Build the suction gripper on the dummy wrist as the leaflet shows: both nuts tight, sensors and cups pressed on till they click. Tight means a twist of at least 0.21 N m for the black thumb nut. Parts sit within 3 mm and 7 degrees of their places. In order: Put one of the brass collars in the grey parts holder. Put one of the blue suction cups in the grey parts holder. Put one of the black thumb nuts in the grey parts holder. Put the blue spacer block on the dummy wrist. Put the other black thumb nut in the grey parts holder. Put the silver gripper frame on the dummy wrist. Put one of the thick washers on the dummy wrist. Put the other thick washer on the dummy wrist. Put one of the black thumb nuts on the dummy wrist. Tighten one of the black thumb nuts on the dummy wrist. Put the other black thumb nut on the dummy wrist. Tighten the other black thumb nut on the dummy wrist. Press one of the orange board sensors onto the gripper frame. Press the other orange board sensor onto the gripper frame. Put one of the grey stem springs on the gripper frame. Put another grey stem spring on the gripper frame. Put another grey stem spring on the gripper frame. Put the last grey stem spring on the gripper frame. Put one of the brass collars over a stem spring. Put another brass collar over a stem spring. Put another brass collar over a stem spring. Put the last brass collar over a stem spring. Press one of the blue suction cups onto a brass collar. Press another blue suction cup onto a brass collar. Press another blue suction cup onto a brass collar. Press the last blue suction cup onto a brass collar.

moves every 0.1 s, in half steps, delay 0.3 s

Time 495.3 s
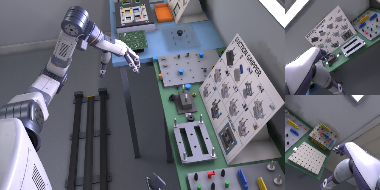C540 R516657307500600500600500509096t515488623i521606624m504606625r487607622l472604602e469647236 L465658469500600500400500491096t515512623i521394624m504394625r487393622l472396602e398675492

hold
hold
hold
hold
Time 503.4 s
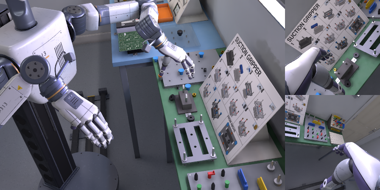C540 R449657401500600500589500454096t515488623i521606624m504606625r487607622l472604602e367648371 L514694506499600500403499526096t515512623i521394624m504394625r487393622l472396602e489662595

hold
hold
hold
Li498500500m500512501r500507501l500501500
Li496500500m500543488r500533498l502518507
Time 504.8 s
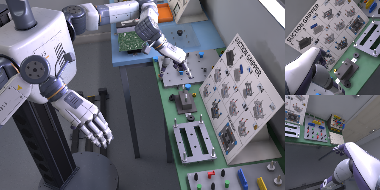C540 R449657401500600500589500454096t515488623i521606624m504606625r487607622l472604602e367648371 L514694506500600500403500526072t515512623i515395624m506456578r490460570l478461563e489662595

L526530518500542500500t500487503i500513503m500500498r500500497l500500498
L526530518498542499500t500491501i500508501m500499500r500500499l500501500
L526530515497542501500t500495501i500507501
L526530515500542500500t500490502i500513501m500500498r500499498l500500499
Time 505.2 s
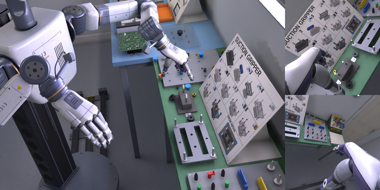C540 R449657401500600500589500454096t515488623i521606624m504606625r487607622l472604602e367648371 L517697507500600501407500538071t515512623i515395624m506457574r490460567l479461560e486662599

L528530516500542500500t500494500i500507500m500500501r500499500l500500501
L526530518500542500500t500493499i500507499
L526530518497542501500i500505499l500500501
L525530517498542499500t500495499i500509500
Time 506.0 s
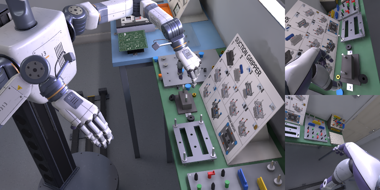C540 R449657401500600500589500454096t515488623i521606624m504606625r487607622l472604602e367648371 L527709514500600500444500583041t515493625i516418626m506456575r490459566l479461560e479663609

L518532512500542500500t500491500e512510482
L513538509500538500500t500493499i500512498m500500498r500500499l500500499
L507544505500528500500t500497499i500501499m500501500r500500501l501500500
L502540501500516500500t500498500r500500501
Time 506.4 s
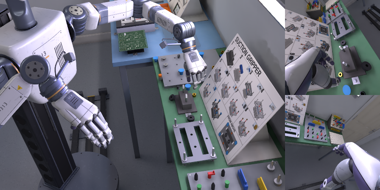C540 R449657401500600500589500454096t515488623i521606624m504606625r487607622l472604602e367648371 L532715517500600500470500595024t515482625i516429626m506456575r490459566l479461560e480665607

L500522500m500500501l500500501
hold
Li499499501
hold
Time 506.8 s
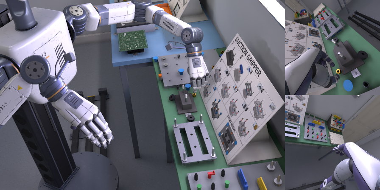C540 R449657401500600500589500454096t515488623i521606624m504606625r487607622l472604602e367648371 L534723518499600500490500599015t515475624i516434625m506457574r490460566l479461559e482668604

L500502500
L503514499500502500500
L506528499
L507534497
L503528499501500498500
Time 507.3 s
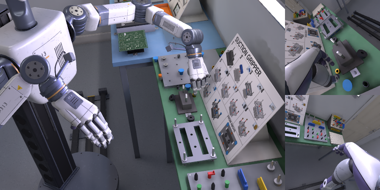C540 R449657401500600500589500454096t515488623i521606624m504606625r487607622l472604602e367648371 L534724518500600500490500600016t515475625i515431626m506456574r490460566l478461560e482669604

L500516500
hold
hold
L500504500t500494500i501507500
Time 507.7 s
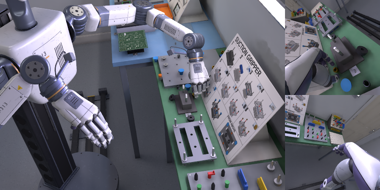C540 R449657401500600500589500454096t515488623i521606624m504606625r487607622l472604602e367648371 L535730518500600500491500600016t515475625i515431626m506456574r490460566l478461560e482671602

hold
Lt500494500i501508500
Lt499498499i500505499
Lt500494498i501509497m500500498r500500498l501500498
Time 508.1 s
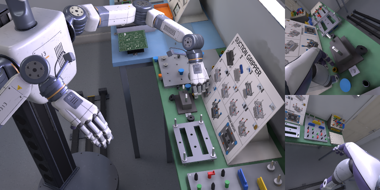C540 R449657401500600500589500454096t515488623i521606624m504606625r487607622l472604602e367648371 L535730518501600500491500600014t515474625i515432626m506456574r490460566l478461560e482671603

Lt500498500i500502499m500500499r500500499l501500500
Lt500499500i500503500
Lt501494499i501506499m500500499r500500499l500499499
Lt501492498i501508498m500500497r500500497l500500497
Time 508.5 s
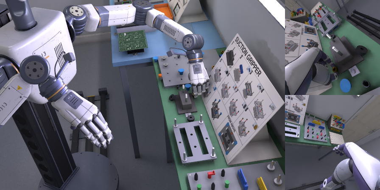C540 R449657401500600500589500454096t515488623i521606624m504606625r487607622l472604602e367648371 L535730518501600500491500600005t515468624i516440625m506456574r490460566l479461560e482671603

hold
Lt501495499i501506499m500500497r500500497l501500497
L502500501t500496499i500504499m500500497r500500497
L502494501t500497499i500503499m500500497r500499498l500499498
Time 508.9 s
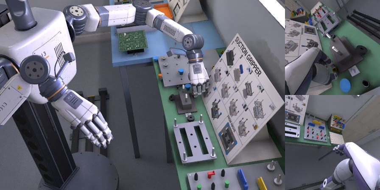C540 R449657401500600500589500454096t515488623i521606624m504606625r487607622l472604602e367648371 L535730518501600500491500600003t515467624i516441625m506456572r490459564l479461558e482671603

L500486500t500498499i500502499m500500499l500499500
L500478500m500500501r500500501l500500501
L500482500t500498500m500500502r500500502l500500502
Lt500497499m500500502
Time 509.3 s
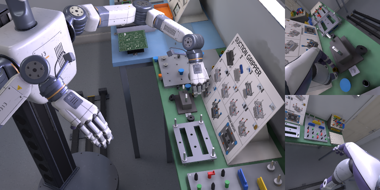C540 R449657401500600500589500454096t515488623i521606624m504606625r487607622l472604602e367648371 L535730518500600500491500600004t515468624i516441626m506456568r490459561l479460555e482671603

L500498500t501495499i501504499
Lt501496499i501503499
Lm500500499l500500499
L499496504500494500500i500504499r499500499
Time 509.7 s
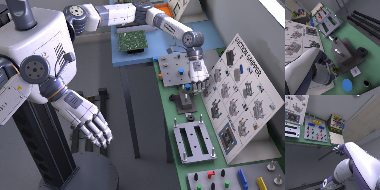C540 R449657401500600500589500454096t515488623i521606624m504606625r487607622l472604602e367648371 L535727518500600500491500600005t515468624i516441625m507456570r491459562l479460556e482670603

L496488509500482500500t500495499
L494484515500472500500i500505499m500500499r500500499
L493486522498464499500m500500499r500500499l501500499
L493490524500460500500t501497499i501504499
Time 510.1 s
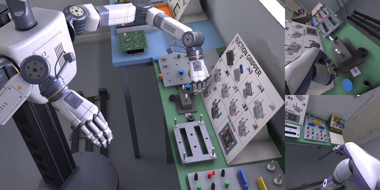C540 R449657401500600500589500454096t515488623i521606624m504606625r487607622l472604602e367648371 L535727518500600500490500600004t515467624i516441625m507456570r490459562l478460556e482670603

L493494524500460500500t501498499i501503499
L491492523500460500500i500502499m500500501r500500501l500500501
L491492523500460500500t500498500m500500502
L493492524500460500500t500496499i500503499r500500502l500500502
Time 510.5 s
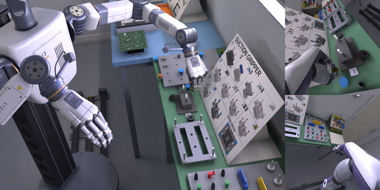C540 R449657401500600500589500454096t515488623i521606624m504606625r487607622l472604602e367648371 L534724522500600500468500595004t515467624i516441626m507456569r490459561l479460555e478667610

L493494524500460500500t501493499i501506499m500501500r500499500l501500500
L492494526500460500500i501505499m500500498r500499499l500500499
L493492524500460500500t501495499r500500498l500500498
L493492524500460500500t500497499i500504499
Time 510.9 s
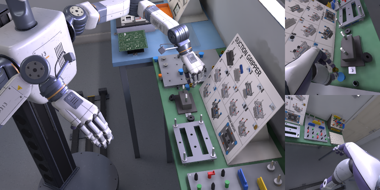C540 R449657401500600500589500454096t515488623i521606624m504606625r487607622l472604602e367648371 L532722527500600500443500582004t515468624i516441625m507456570r490459562l478460556e474664615

L493492524500458500500t500498499i500503499l501500500
L493494524500458500500m500500501r500500501
L492494526500458500500t500498499i500502499r500500502l501500502e493490507
L491498523500460500500t500498500m500500502e495488507
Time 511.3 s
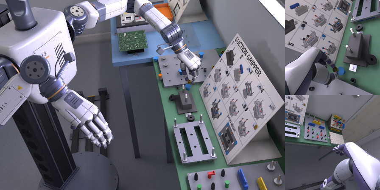C540 R449657401500600500589500454096t515488623i521606624m504606625r487607622l472604602e367648371 L531721532500600500423500564004t515467624i516441626m507456569r490459561l478460555e471662618

L491504523500460500500i500501500m500500502r500500502e497492505
L494512520500460500500t500496499i500503499e501506498
L494518515500462500500r499500500
L498526511500468500500t500497499r500500499
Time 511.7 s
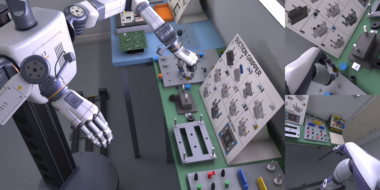C540 R449657401500600500589500454096t515488623i521606624m504606625r487607622l472604602e367648371 L529720537500600500408500539005t515468624i516441625m507456570r490459562l479460556e469660620

L499530504
L500528500502494501500t500499500i500502500r501500500
Lt500499500i500501500r500500501
L499506502t500502500i500498500
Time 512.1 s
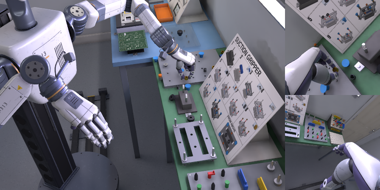C540 R449657401500600500589500454096t515488623i521606624m504606625r487607622l472604602e367648371 L528723540500600500401500514004t515467624i516441625m507456571r490459563l479460557e469661620

Lt500504500i499496500
Lt500506500i499492500m500500501l500500501
Li499491500m500500502r500500501
Lt500502500i499492500r500500502l500500502
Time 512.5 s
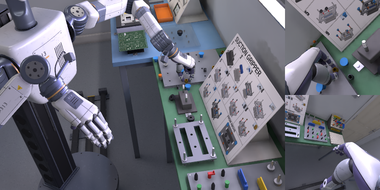C540 R449657401500600500589500454096t515488623i521606624m504606625r487607622l472604602e367648371 L528727540500600500401500512005t515468624i516440626m507456571r490459563l479460557e470663619

Li500494500
Lm499501501r500501501l500501501
Li500498500r500501501l500501501
Lt500499500i500498500
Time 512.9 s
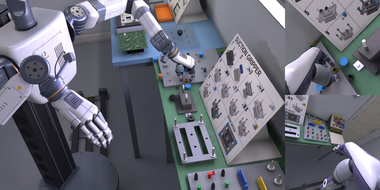C540 R449657401500600500589500454096t515488623i521606624m504606625r487607622l472604602e367648371 L528727540500600500401500512014t515474624i515432625m507456573r490459564l479460558e470663619

Lt501495499i501504499m500500499r500500499
Lt501491498i501509498m500500497r500500497l501500497
L501498498
L501482488m500500497r500500497
L500464478t499507502i499497502m500500502r500500502l500500502
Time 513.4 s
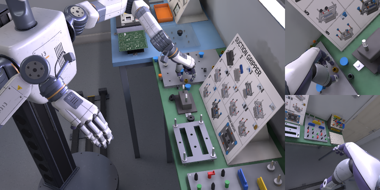C540 R449657401500600500589500454096t515488623i521606624m504606625r487607622l472604602e367648371 L528727540500600500401500512014t515472624i515430625m506457574r490460566l479461560e470663619

L500460457t499509502i499496502r500500502
L501468442i499496501l500500502
L503482453t500503500m500499502r500500502l500500501
L502492479
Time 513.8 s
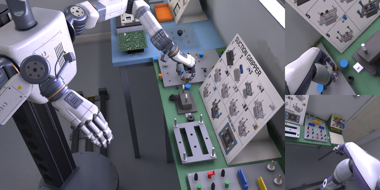C540 R449657401500600500589500454096t515488623i521606624m504606625r487607622l472604602e367648371 L528724538500600500401500512005t516467623i516436624m506457571r490460563l479461557e471663618

hold
hold
hold
Li500499501
